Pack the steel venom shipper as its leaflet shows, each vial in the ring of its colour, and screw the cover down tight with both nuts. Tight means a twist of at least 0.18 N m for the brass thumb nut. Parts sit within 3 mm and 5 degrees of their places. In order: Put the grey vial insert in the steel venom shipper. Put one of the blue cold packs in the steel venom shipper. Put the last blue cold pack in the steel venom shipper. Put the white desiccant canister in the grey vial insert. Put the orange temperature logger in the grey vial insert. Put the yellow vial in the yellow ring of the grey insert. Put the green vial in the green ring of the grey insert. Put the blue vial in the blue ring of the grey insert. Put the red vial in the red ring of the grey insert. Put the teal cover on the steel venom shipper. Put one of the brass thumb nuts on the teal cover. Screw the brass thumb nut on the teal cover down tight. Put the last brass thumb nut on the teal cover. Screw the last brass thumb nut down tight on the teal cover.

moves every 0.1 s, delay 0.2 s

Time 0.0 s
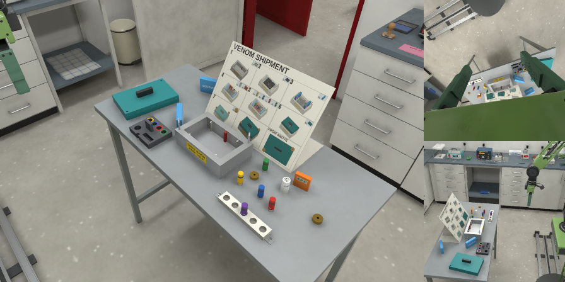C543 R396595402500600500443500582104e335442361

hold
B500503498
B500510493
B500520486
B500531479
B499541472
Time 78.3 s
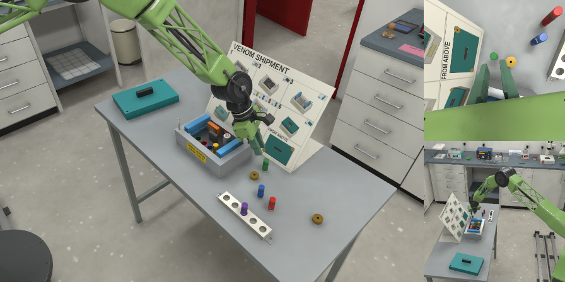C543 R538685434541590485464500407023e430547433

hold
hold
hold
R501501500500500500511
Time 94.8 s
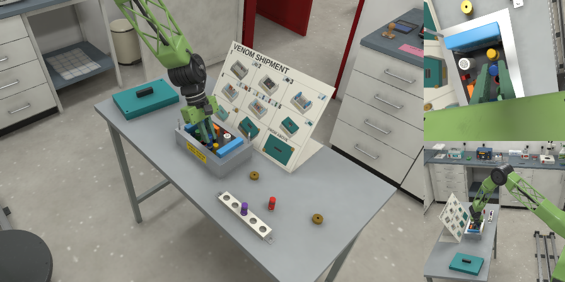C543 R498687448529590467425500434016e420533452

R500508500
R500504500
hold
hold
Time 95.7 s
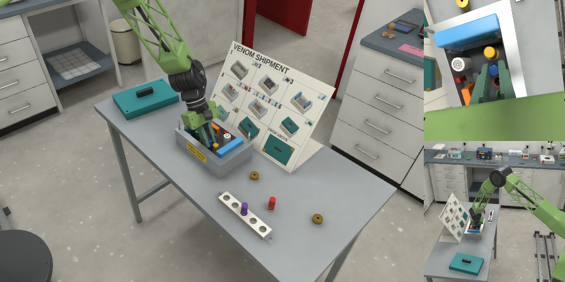C543 R498692448529590467425500434019e422536453

hold
R500499500
R500497500
R500492500
R501486500
R502480498
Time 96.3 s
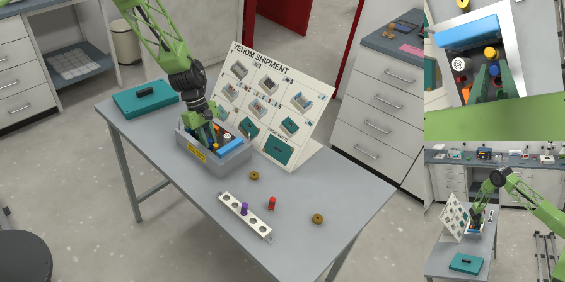C543 R498691448529590467425500434023e421535453

R504477495501499500500
R512479485505496499500
R521484474508493497500
R529490463508491497500
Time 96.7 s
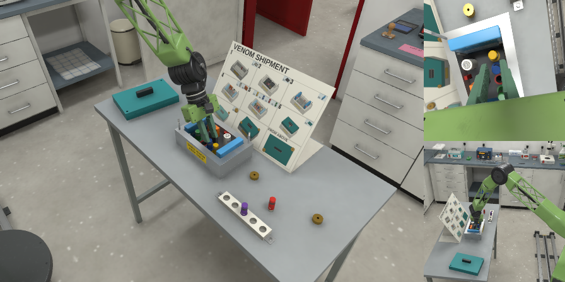C543 R499684447529590468425500433023e419530451

R534493458507489497500
R537496454504489498500
R537499451500490499500
R537502451497492500500
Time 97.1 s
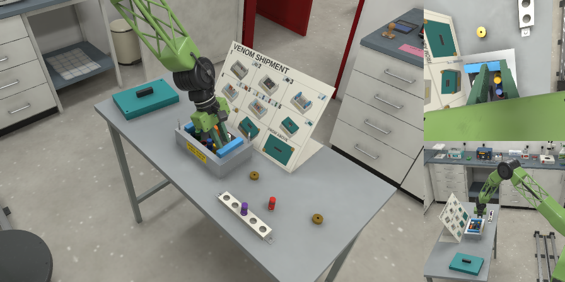C543 R510678433536592482435510425023e420527435

R536505451494492501500
R534508452493493501500
R532512457493494501500
R526513467495495500500
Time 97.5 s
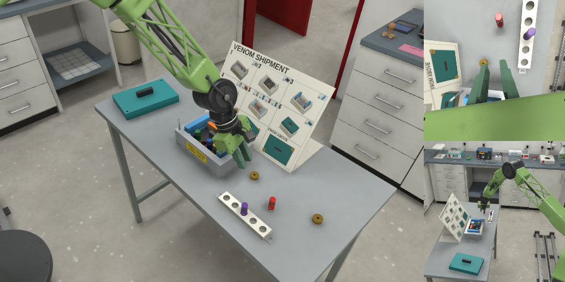C543 R526679412537591483445507417023e426535419

R518514478496497500500
R510509489
R504505497
hold
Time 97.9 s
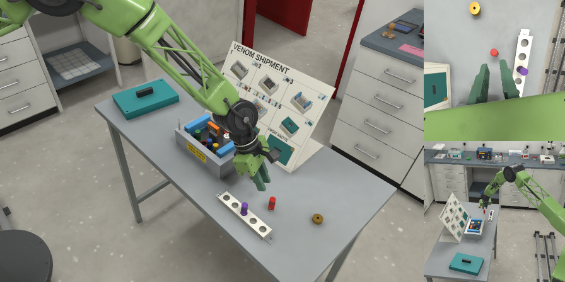C543 R537684397537590479451500413023e431546411

hold
R501500500
hold
hold
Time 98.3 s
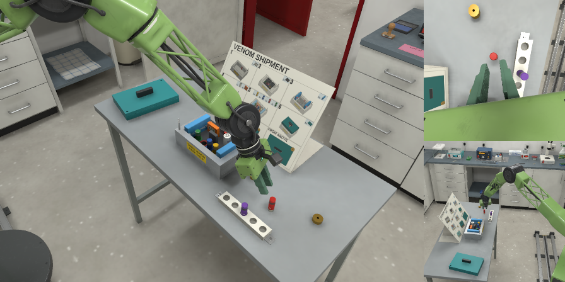C543 R538686396538590479451500413023e432547411

hold
R500502500500500500511
R502504499
R505510497
R508517496500499499500
R509522496
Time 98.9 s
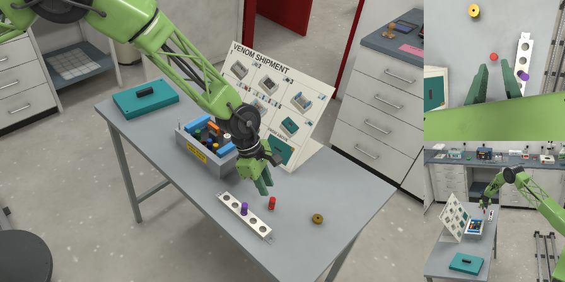C543 R538686396538590479451500413033e432548411

R509521495
R508517496
R506514497
R504508498
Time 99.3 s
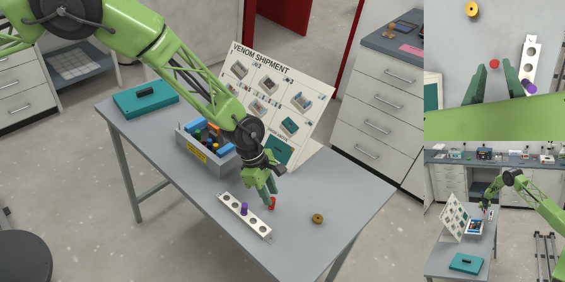C543 R542695394538590479452500412034e436558409

R501504499
hold
hold
hold
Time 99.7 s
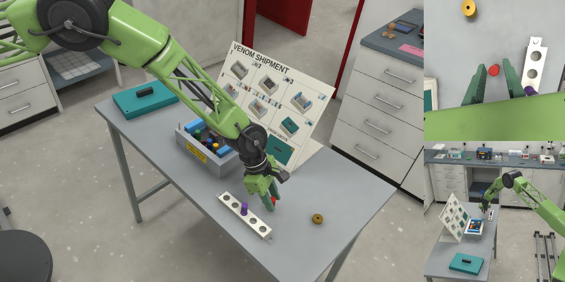C543 R544698393539590479452500412034e437560409

hold
R500500500500500500466
hold
hold
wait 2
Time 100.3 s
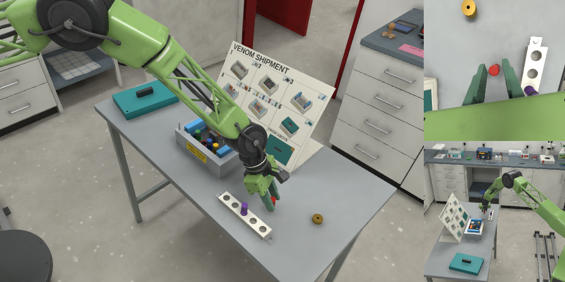C543 R544698393539590479452500412026e437560409

hold
R500499500
R500496500
R500489500
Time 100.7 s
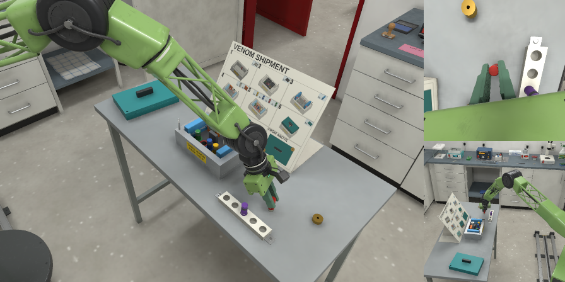C543 R544698393539590479452500412016e437560409

R500480500
R496472504500501500500
R490466511500502500500
R488469515500503500500
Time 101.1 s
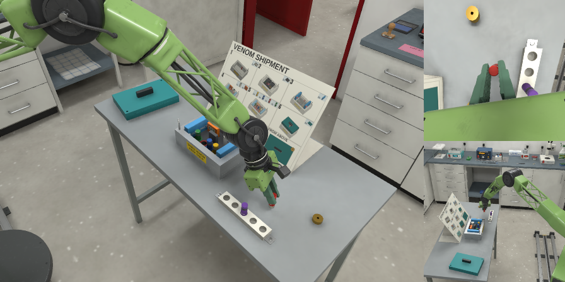C543 R544692393539590479452500412016e436557409

R490481512
R494493507500501501500
hold
hold
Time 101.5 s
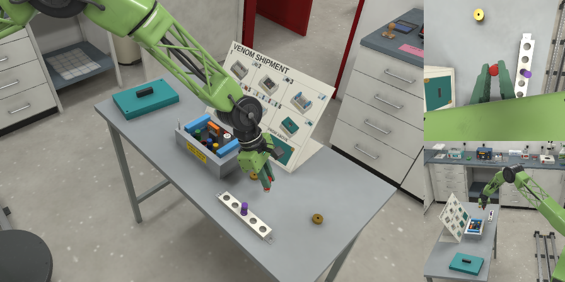C543 R539682399538590478449500414016e431545413

hold
hold
hold
R498497503500501500500
R494494507
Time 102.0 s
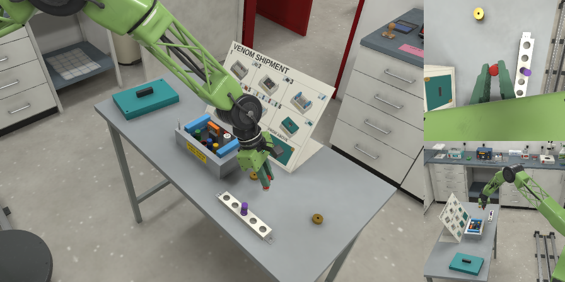C543 R539681399538590478449500414016e431545413

R484488519500503500500
R474483531500505500500
R467481540500507500500
R464484544500508500500
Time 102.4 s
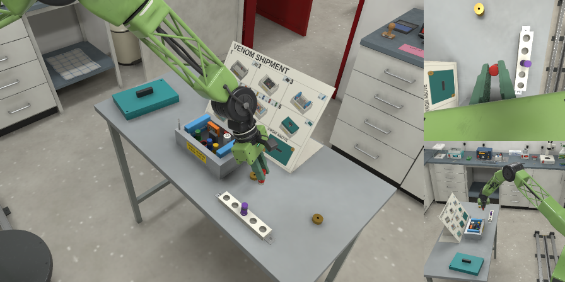C543 R533677407537590476445500416016e427538419

R462489545500508501500
R461492546500508501500
R460495546500508501500
R461499547500508501500
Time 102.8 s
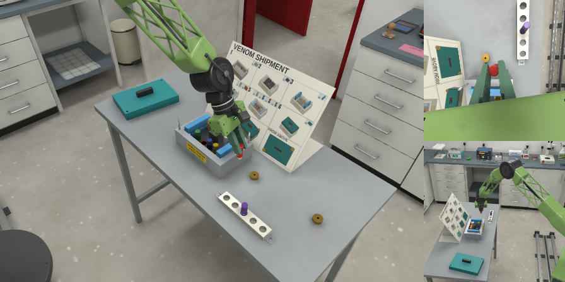C543 R519672423535590473437501422016e422529430

R461504547500508501500
R462508545500507501500
R468515538500506501500
R476521529500505500500
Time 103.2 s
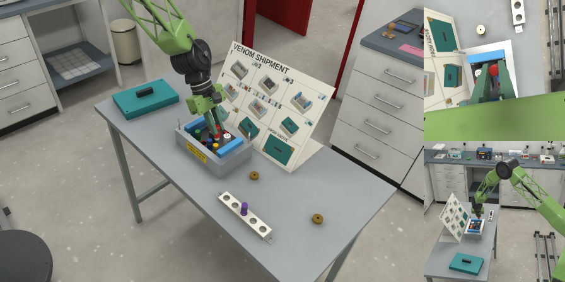C543 R502672443531590469429500430016e416523445

R487525516500503500500
R495524505
R499517500
R500509500
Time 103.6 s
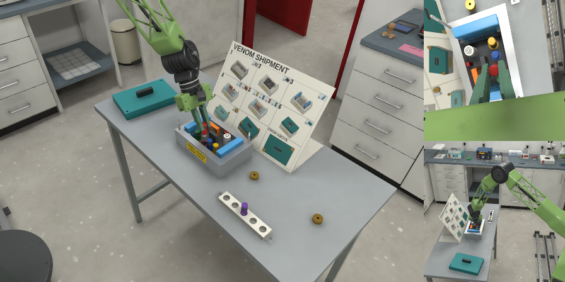C543 R493680454529590467425500434016e415525456

hold
hold
hold
hold
hold
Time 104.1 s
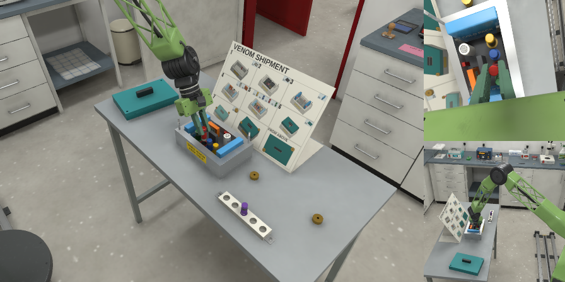C543 R493684454529590467425500434016e416529457

R500501499
R500502499
R500505499
R500508499499500500500
R500511499
R500512500
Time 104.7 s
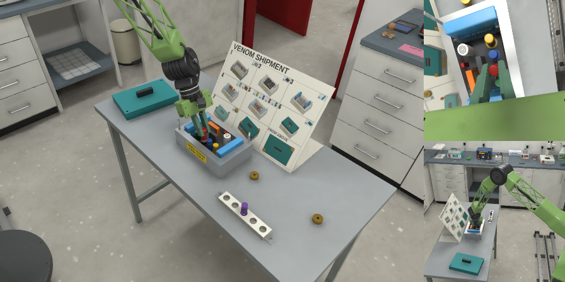C543 R493685453529590467425500434016e417529457

R500512500
R500511500
R500508500
R500504500
